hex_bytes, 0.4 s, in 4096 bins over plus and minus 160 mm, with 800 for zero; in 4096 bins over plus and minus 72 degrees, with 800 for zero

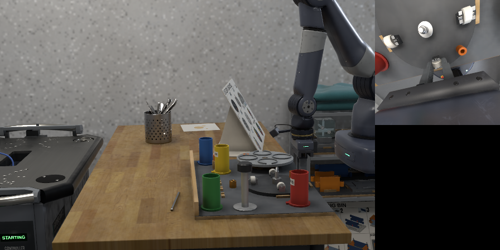R 342 488 1664, 0 100 0, -2 0 100, 23. Base. Camera 534, -1 19 98, 100 3 0

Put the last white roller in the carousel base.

8067F88067FD802800A3D800800800
